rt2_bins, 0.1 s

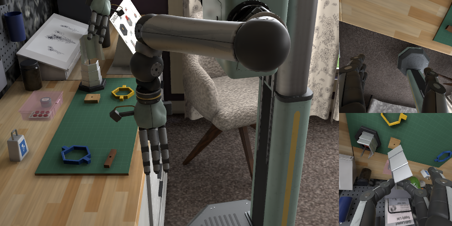R 516 -413 284, 43 17 -89, -22 97 8, 0, tips 0 -9 144, 23 78 145, 0 6 146, -23 79 145. L 379 340 215, 0 0 -100, 0 -100 0, 126, tips 0 76 145, 23 -74 147, 0 -74 147, -23 -74 147. Base. Camera 470 1270 841, -13 -86 -49, -99 17 -3

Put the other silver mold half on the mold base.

0 130 118 129 127 128 131 255 128 128 128 128 128 128 128 128 128 128 128 128 128 128 128 128 128 128 0 128 128 128 128 128 128 128 128 128 128 128 128 128 128 128
